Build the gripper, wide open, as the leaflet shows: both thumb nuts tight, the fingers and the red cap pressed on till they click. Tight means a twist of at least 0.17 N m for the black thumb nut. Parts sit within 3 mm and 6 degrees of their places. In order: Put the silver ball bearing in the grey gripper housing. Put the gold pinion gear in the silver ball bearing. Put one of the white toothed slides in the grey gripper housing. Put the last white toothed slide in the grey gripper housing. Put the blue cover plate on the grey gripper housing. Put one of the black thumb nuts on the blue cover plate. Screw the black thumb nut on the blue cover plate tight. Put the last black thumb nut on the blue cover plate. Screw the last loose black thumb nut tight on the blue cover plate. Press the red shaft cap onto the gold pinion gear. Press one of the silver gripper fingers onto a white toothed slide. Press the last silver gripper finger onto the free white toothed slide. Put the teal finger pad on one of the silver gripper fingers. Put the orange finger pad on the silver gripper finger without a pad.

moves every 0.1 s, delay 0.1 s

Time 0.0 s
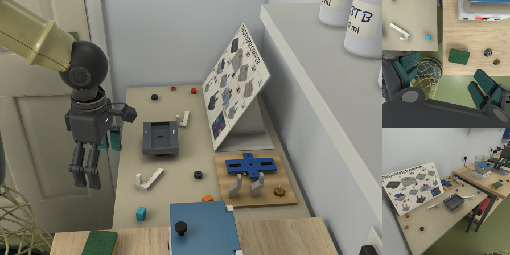C535 R449641418500600500480500402112e348519414

hold
B500500505
B500500517
B500500533
R501500502 B500500548
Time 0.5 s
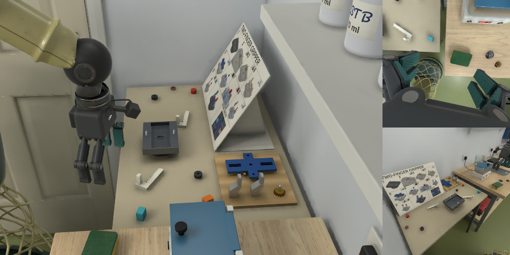C535 R452641423500600500483500401112e350519415

R501500503 B500500559
B500500565
B500500565
B500500561
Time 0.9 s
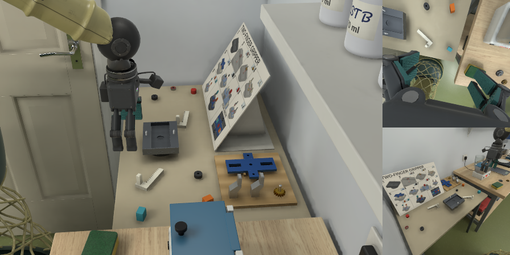C535 R463641455500600500504500400112e366519426

B500500554
B500500541
B500500525
R500500498
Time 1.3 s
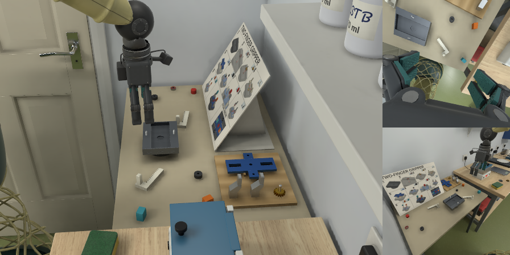C535 R466641475500600500517500401112e373519434

R500500497
hold
hold
hold
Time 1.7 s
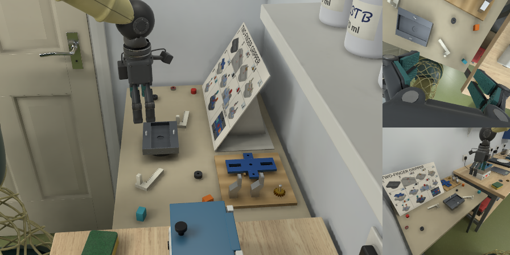C535 R467641474500600500517500401112e374519433

R501501512
R502504526501500500460
R503506539501500500460
R505506548502500500460
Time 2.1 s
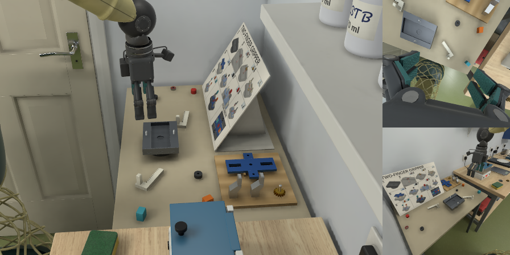C535 R467643484500600501517501401096e377520440

R505506552502500500460
R505507552502500500460
R505508553503500500473
R505509555
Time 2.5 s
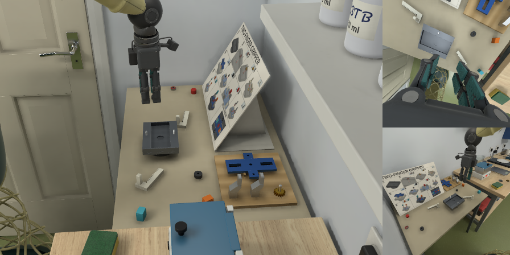C535 R470646508499600503516504401031e384523453

R505510553503500500500
R505512553503500501500
R504513553503501501500
R503513553503501500500
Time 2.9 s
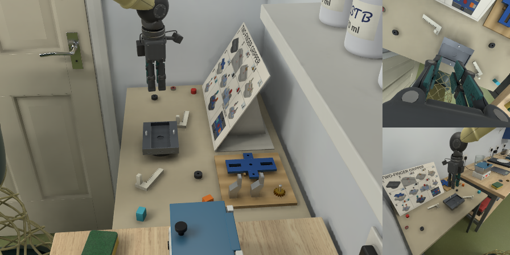C535 R472650528498600506516506401031e389527464

R504513553
R504514552503500500500
R505516552503500500500e519520526
R506517552503500500500e526523519
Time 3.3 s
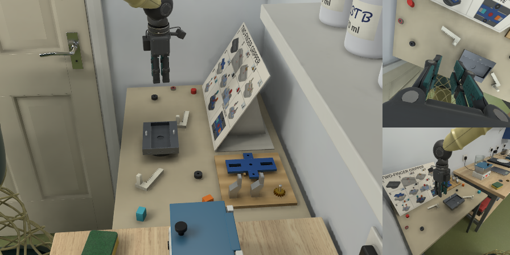C535 R474657551498600509515509402031e395535479

R505517551e526525518
R505517550503500500500e527526516
R504519551e530529514
R505520550503500499500e527531517
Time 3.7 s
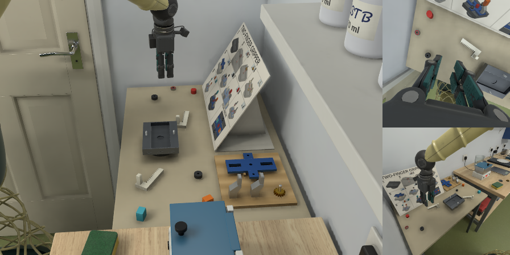C535 R476664574497599512515512402031e407546488

R505521550503501499500e524533520
R503520550503501500500e528537516
R504519548503500500500e528539515
R505518544e525540515
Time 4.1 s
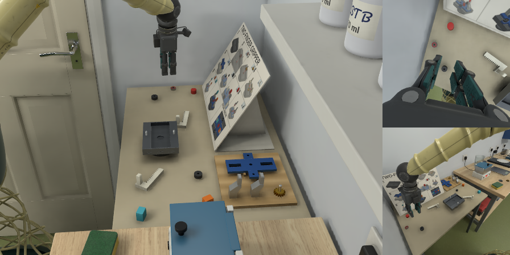C535 R478673596497599515515515402031e419561496

R503515535502500499500e521534511
R501510524e515524505
R501504511502501500500
hold
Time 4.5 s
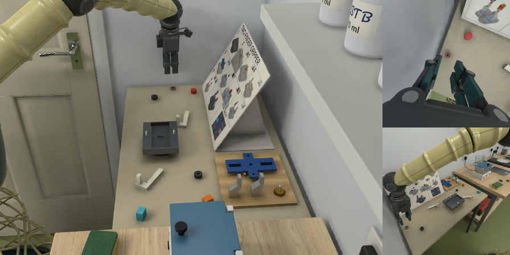C535 R479679610497599516514517402031e428577502

hold
R500499500
hold
hold
R502512503
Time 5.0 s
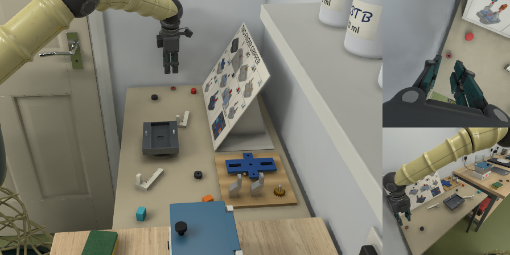C535 R479679610497598517514517403031e429577501

R503524506
R504530507e513524504
R504527504e515524500
R503520502e509516501
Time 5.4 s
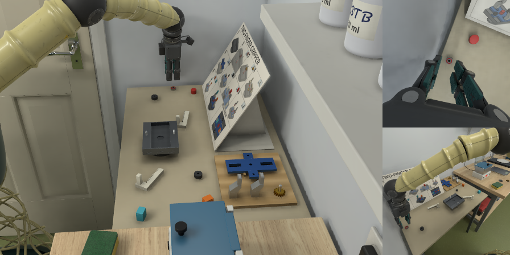C535 R481689612497598517514517403031e432583503

R500512502
R498506501
hold
hold
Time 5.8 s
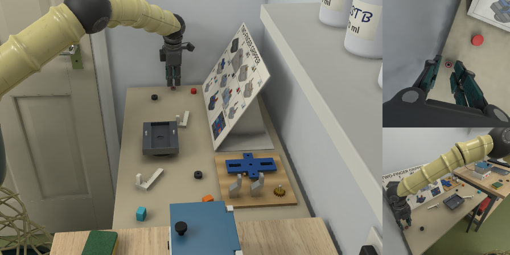C535 R481694612497598517514517403031e434588504

hold
R500507500
R500514500
R500516499
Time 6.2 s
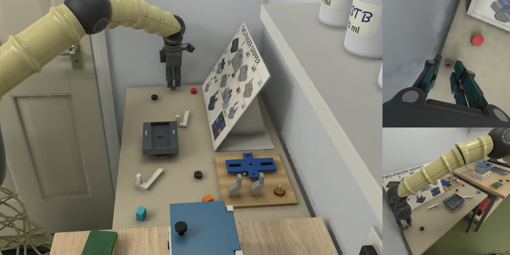C535 R481696612497598517514518403031e434589504

R500513499
hold
R500501500
R500500500500500500469
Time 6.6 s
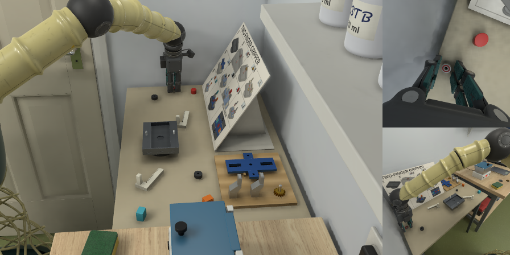C535 R481701612497598517514517403031e435591505

hold
hold
hold
hold
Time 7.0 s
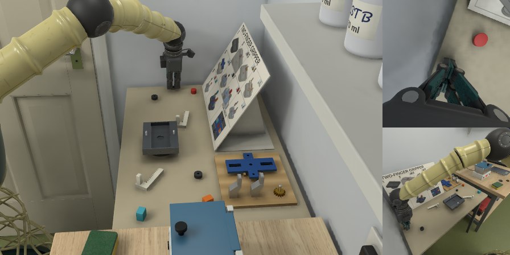C535 R481701612497598517514517403000e435591505

hold
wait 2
R500500500500500500531
hold
hold
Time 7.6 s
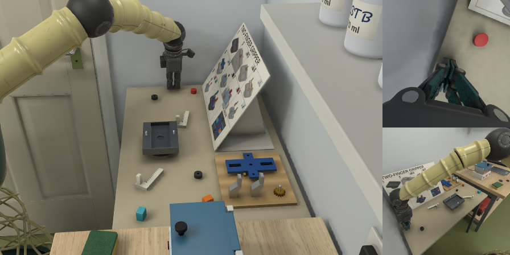C535 R481700612497598517514517403021e435591505

hold
hold
hold
R500494500
R500483500
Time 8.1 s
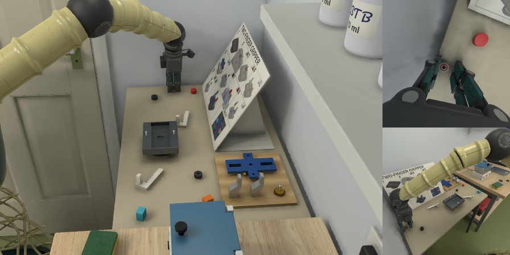C535 R481701612497598517514517403031e435591505

R500476500
R499476500
R500484500
R500493500
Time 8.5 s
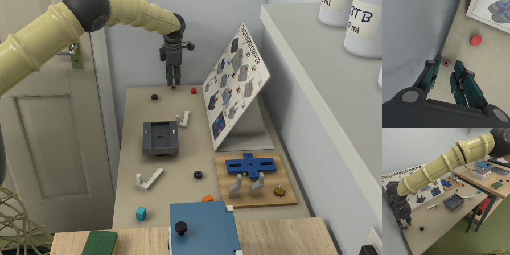C535 R481691612497598517514517403031e433586503

hold
hold
R500504503e502506501
R499508506e502509504
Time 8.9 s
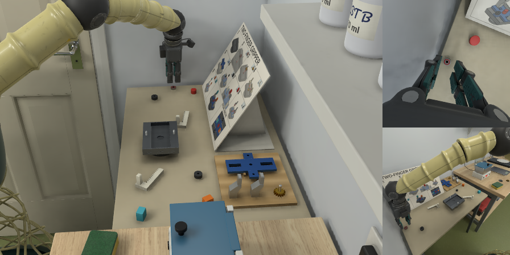C535 R481690612497598517514517403031e433587504

R499510504e501507504
R499507501e501503502
R500503499e501501500
hold
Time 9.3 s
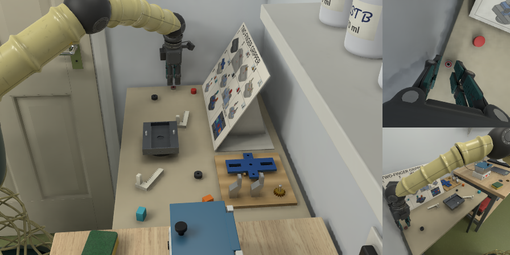C535 R481694614497598517514517403031e434589505

R500500500
hold
hold
hold
R500507500
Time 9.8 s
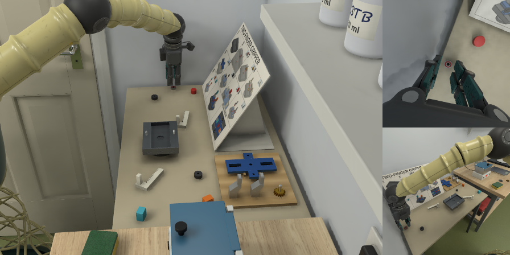C535 R481694614497598517514517403031e434589505

R500514500
R500516500e505510500
R500513499e507510497
R500507499e504506498
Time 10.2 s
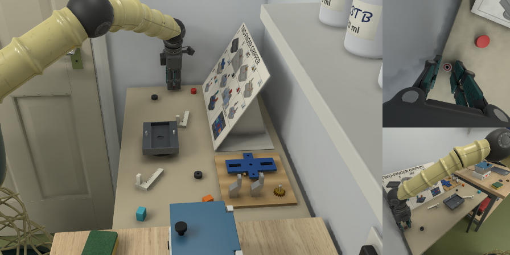C535 R481700613497598517514517403031e436593505

R500502500e501502499
hold
R500500500500500500469
hold
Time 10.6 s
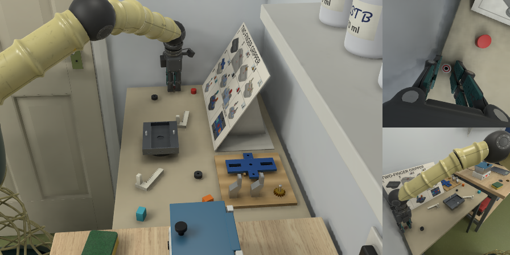C535 R481701613497598517514517403029e436593505

hold
hold
hold
hold
hold
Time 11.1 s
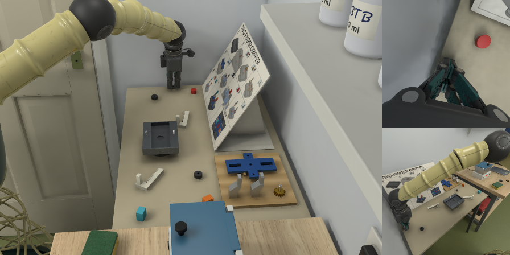C535 R481701613497598517514517403000e436593505

hold
R499500500500500500531
hold
hold
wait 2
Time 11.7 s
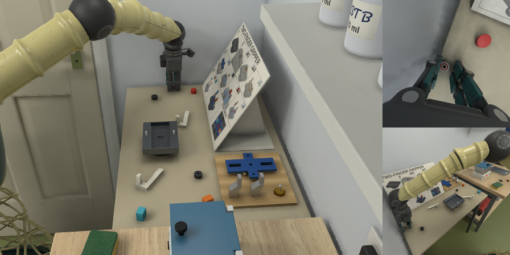C535 R481701613497598517514517403031e436593505

hold
R500494500
R501483500
R501476500
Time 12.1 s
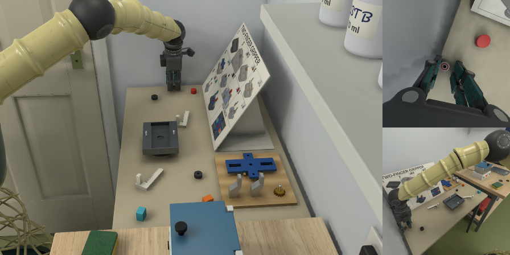C535 R481699613497598517514517403031e436593505

R500476499
R499484499
R500493500
hold
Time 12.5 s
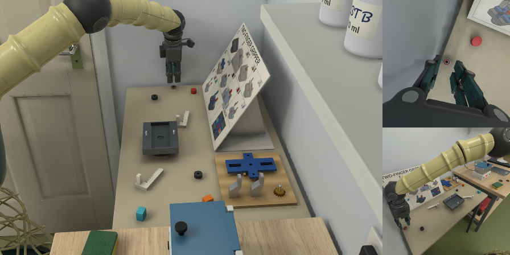C535 R481690613497598517514518403031e434587503

hold
hold
R499503502
R499507504
R499509503
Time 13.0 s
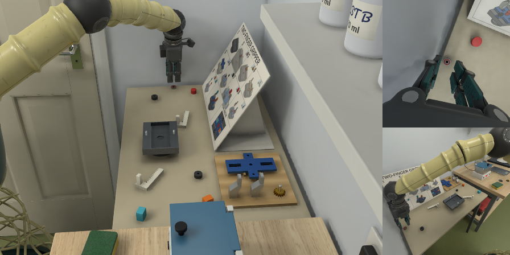C535 R481691614497598517514518403031e434588504

R500508501
hold
hold
hold
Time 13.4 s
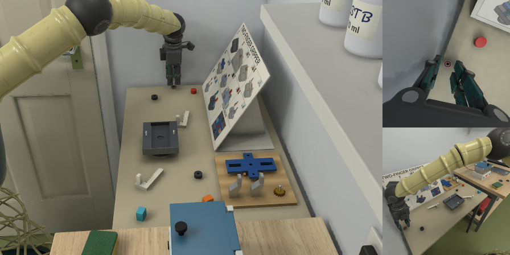C535 R481694614497598517514517403031e434590505

hold
R500507501
R500515501e504510502
R499517501e504510502
R500512501e502507502
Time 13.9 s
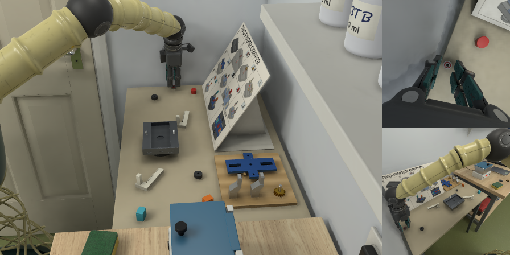C535 R481697615497598517514517403031e435592505

R499506500e501504501
hold
hold
R500500500500500500469
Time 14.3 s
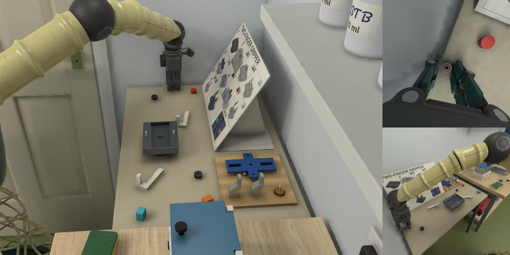C535 R481701615497598517514517403031e436594506

hold
hold
hold
hold
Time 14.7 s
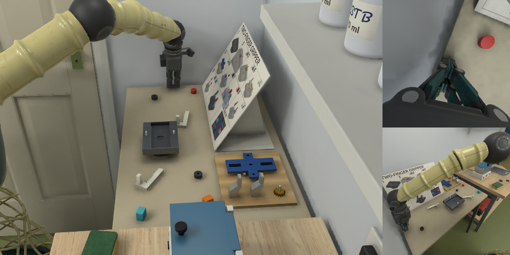C535 R481701615497598517514517403000e436594506

hold
R500500500500500500531
hold
hold
hold
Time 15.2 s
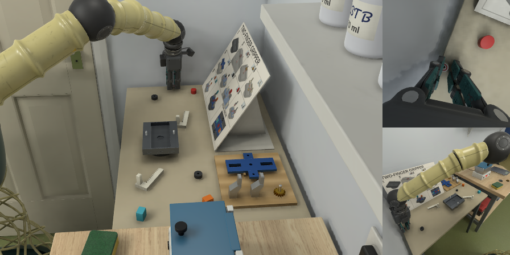C535 R481701615497598517514517403031e436594506

hold
hold
R500494500
R501483499
R501476499
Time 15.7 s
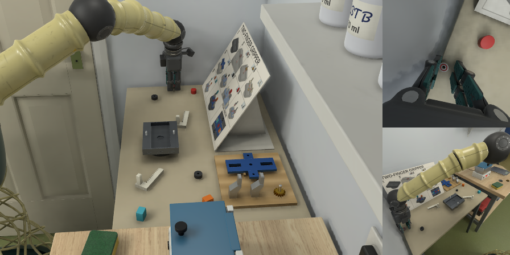C535 R481699615497598517514517403031e435592505

R500476499
R500484500
hold
R500499501
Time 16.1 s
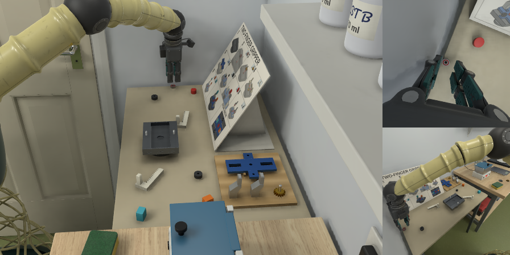C535 R481690614497598517514517403031e434589504

hold
R500499500
hold
R500500499500499499500
R500500498500496499500
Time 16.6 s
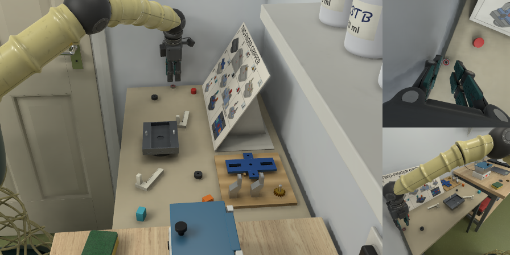C535 R481690615497598517514517403031e434588504

R500500496499492499500
R500501494498487499500
R499501494498484499500e507505492
R499501493499483498500
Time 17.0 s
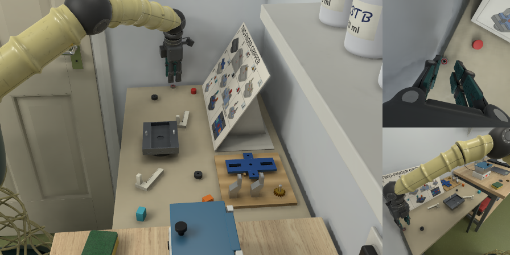C535 R481691613497599515526516405031e435589503

R500502492499483498500
R499502493499482498500
R499502494499482498500
R500502496498482498500
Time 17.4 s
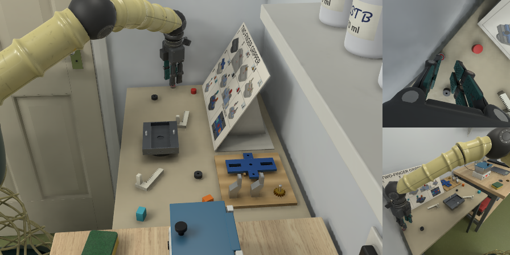C535 R481691610496599513551513415031e438590500

R501501499498483498500
R500502500499483497500
R499502500499482497500e504507498
R499501500499482498500
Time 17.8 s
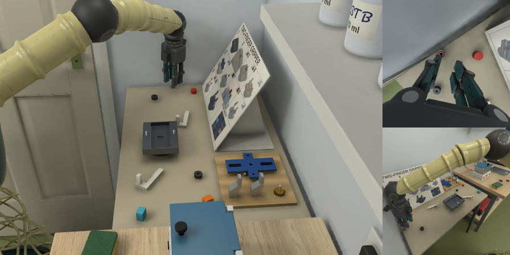C535 R481692609497600509575509434031e439593499

R500502500499483498500
R500501500500483497500
R499501500500483497500
R500502501500482498500
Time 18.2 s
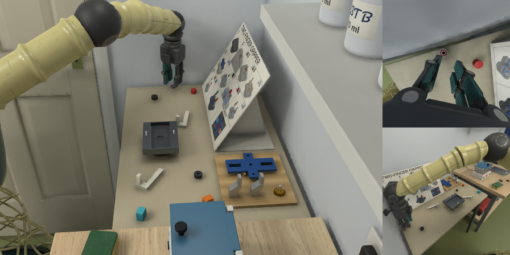C535 R481693609498600508590505457031e440595499

R500503502499482499500
R500502502499483498500
R499501502500483498500
R499501502500483498500e505508498
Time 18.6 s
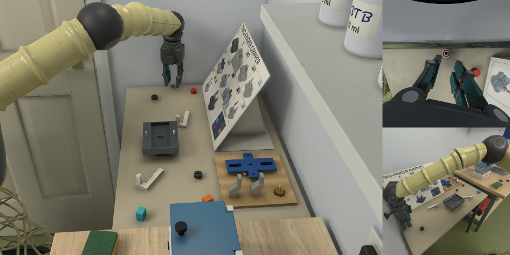C535 R481694610499600506599502483031e441598499

R501501502500484499500
R500501502500488499500
R499501501500492499500
hold
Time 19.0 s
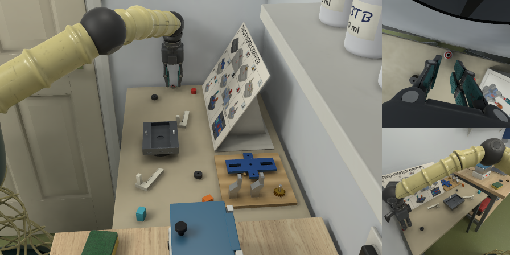C535 R481694610499600506600500504031e443600499

hold
R500500500500500500500
hold
hold
hold
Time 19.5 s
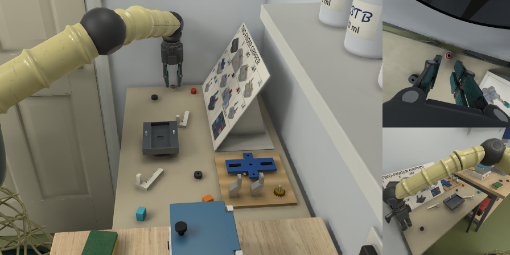C535 R481694610500600506600500506031e443600499

R500507502
R499514504
R499516504
R500513502
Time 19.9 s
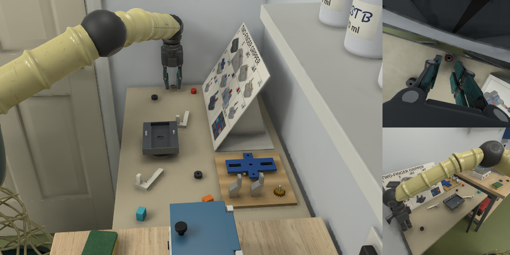C535 R480699612499600506600500506031e443603501

R500507500
R500501500
hold
hold
